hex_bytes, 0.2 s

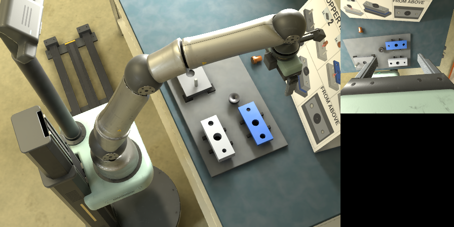R 180 1237 687, 0 100 0, 38 0 -93, 100. Camera 1561, -8 90 43, 100 9 0

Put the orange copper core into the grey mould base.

8696DD94280080080037C
